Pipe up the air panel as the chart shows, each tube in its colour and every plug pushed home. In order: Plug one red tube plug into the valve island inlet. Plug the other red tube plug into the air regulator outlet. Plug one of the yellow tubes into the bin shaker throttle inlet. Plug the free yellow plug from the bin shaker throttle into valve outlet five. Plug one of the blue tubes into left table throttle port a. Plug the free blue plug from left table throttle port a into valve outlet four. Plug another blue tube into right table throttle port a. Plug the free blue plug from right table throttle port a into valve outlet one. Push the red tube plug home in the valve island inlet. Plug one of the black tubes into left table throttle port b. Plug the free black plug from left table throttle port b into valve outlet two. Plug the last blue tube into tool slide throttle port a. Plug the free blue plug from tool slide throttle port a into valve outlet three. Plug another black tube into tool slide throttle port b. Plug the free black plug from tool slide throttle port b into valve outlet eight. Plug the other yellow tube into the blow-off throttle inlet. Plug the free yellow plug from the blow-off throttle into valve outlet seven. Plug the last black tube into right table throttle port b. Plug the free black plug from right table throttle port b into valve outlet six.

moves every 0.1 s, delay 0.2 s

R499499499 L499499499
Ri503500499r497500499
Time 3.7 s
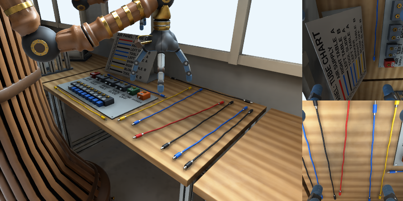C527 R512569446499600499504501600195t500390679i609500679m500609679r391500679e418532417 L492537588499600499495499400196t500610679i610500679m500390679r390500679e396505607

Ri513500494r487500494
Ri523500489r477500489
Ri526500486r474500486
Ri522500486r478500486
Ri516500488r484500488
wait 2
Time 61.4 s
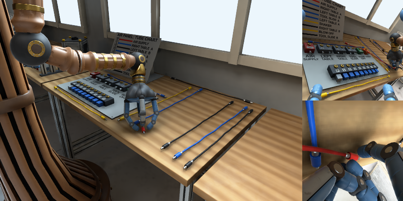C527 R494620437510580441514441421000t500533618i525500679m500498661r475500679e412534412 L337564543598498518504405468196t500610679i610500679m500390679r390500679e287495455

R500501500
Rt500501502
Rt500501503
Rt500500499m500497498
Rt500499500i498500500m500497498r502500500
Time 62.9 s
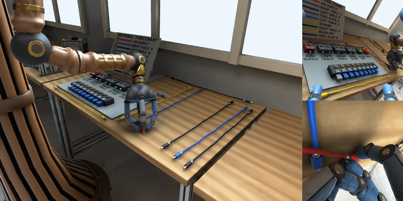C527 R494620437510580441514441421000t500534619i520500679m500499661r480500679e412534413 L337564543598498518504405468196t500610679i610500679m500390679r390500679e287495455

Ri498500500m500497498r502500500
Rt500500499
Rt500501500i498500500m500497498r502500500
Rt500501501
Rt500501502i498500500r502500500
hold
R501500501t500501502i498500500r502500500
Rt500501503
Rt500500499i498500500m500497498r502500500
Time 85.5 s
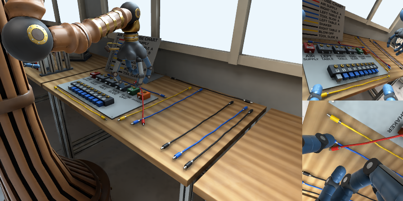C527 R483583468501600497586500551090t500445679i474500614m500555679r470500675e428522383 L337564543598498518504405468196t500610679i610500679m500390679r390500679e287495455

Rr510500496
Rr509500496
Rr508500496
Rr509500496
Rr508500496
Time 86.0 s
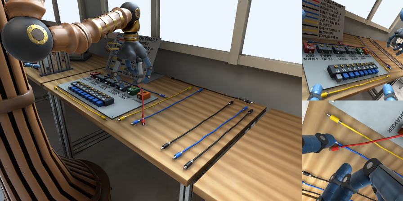C527 R483583468501600497586500551090t500445679i474500614m500555679r486500668e428522383 L337564543598498518504405468196t500610679i610500679m500390679r390500679e287495455

Rr508500496
Rr508500496
Rr508500495
Rr508500495
Rr508500495
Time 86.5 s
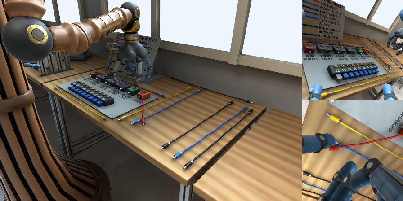C527 R483583468501600497586500551090t500445679i474500614m500555679r498500662e428522383 L337564543598498518504405468196t500610679i610500679m500390679r390500679e287495455

Rr508500495
Rr507500495
Rr507500494
Rr507500494
Rr507500494
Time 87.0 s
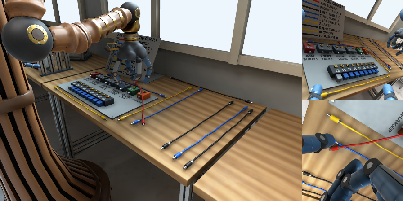C527 R483583468501600497586500551090t500445679i474500614m500555679r509500655e428522383 L337564543598498518504405468196t500610679i610500679m500390679r390500679e287495455

Rr506500495
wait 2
Rr503500497
Rt500512501m500492501
Rt500506504m500494502
Rt500506504
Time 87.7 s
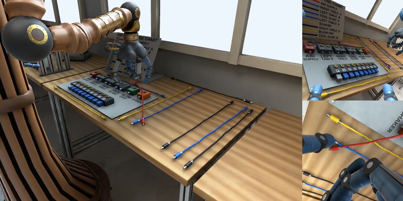C527 R483583468501600497586500551090t500445679i475500613m500555679r515500650e428522383 L337564543598498518504405468196t500610679i610500679m500390679r390500679e287495455

Rt500509502m500494502
Rt500513499m500494501
Rt500515498m500494501
Rt500516497m500493501
Rm500493500
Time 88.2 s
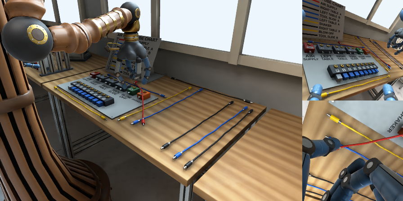C527 R483583468501600497586500551067t500460682i475500613m500546682r515500650e428522383 L337564543598498518504405468196t500610679i610500679m500390679r390500679e287495455

Rm500491499
Rt500502499m500490498
Rm500490498
Rt500502498m500490498
Rt500503497m500492498
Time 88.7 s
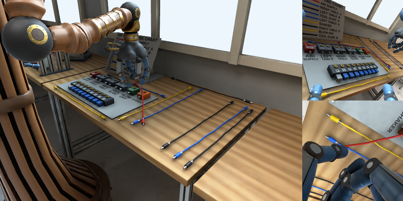C527 R483583468501600497586500551041t500476679i475500613m500536681r515500650e428522383 L337564543598498518504405468196t500610679i610500679m500390679r390500679e287495455

R500501500t500504497
R502504498498503499500
R505508495495506497500t500502499
R508512491492509496500t500501499
R509516489490510495500
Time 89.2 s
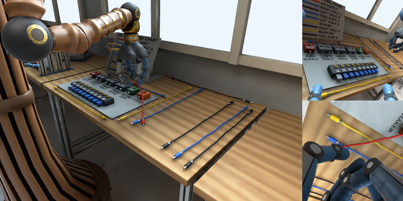C527 R484584468502600496587501550026t500479676i475500613m500525679r515500650e428523384 L337564543598498518504405468196t500610679i610500679m500390679r390500679e287495455

R509517489489511495500
R509517489489511496500e505507514
R509517489489512496500
R510517489489512496500
R511517489489511497500
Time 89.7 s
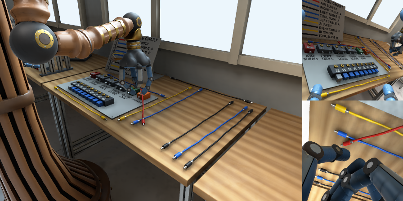C527 R488592461507597478595501532025t500481675i475500613m500525679r515500650e429526390 L337564543598498518504405468196t500610679i610500679m500390679r390500679e287495455

R510516489488511498500
R508513492490509498500
R505509495494506499500
R502505498497502499500
hold
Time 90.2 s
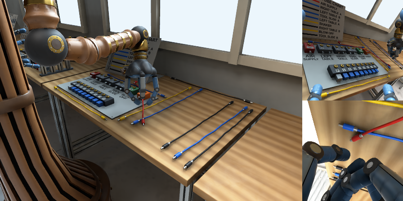C527 R493601455504590458599501511025t500481675i475500613m500525679r515500650e430531401 L337564543598498518504405468196t500610679i610500679m500390679r390500679e287495455

hold
R500499500500500500500
Rt500497500
hold
hold
